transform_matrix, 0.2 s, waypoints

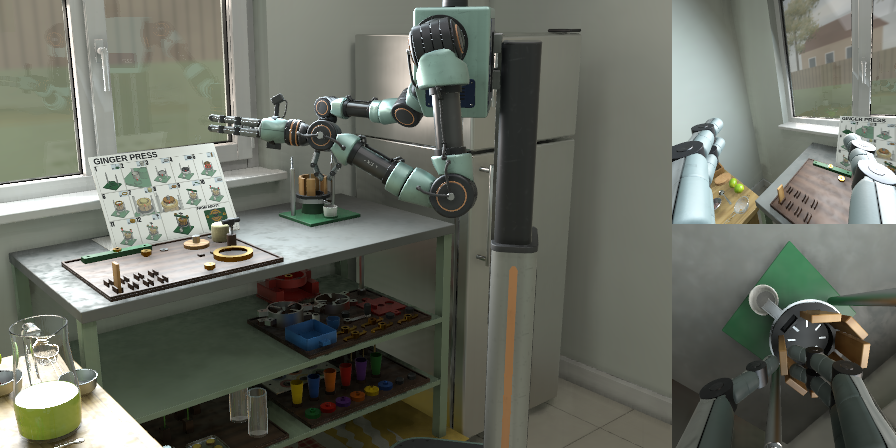R 520 -559 139, 5 1 -100, 99 9 5, 10, tips 0 -14 145, 12 13 147, -12 13 147. L 548 250 419, 100 -2 8, -1 -98 -18, 126, tips 0 75 145, 12 -74 147, -12 -74 147. Base. Camera -102 1911 650, 22 -94 -26, -97 -23 -1
right matrix: -0.089 0.995 0.047 0.520 0.996 0.089 0.008 -0.559 0.004 0.048 -0.999 0.139; gripper: 0.010; thumb: 0.000 -0.014 0.145; index: 0.012 0.013 0.147; middle: -0.012 0.013 0.147
left matrix: -0.088 -0.009 0.996 0.548 -0.175 -0.984 -0.024 0.250 0.981 -0.177 0.085 0.419; gripper: 0.126; thumb: 0.000 0.075 0.145; index: 0.012 -0.074 0.147; middle: -0.012 -0.074 0.147
base: 0.000 0.000 0.000

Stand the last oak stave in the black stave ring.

right gripper: 0.013; thumb: 0.000 -0.016 0.145; index: 0.012 0.015 0.147; middle: -0.012 0.015 0.147
left matrix: -0.087 -0.009 0.996 0.548 -0.174 -0.984 -0.024 0.249 0.981 -0.176 0.084 0.419
